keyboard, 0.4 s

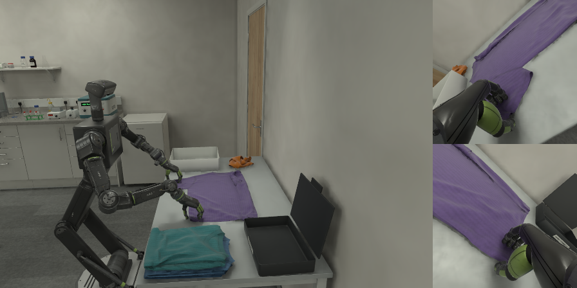R -142 832 1387, 3 100 0, 98 -3 17, 45, tips 15 17 125, 21 77 125, 4 77 125, -13 77 122, -27 79 109. L -304 832 1839, 3 100 0, -100 3 -3, 44, tips 15 -17 124, 21 -77 126, 4 -77 125, -12 -77 121, -27 -79 109. Base. Camera 852, -1 30 95, 100 2 0

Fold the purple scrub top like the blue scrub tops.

R> a1 f6 w1 L> f6 s1 x1
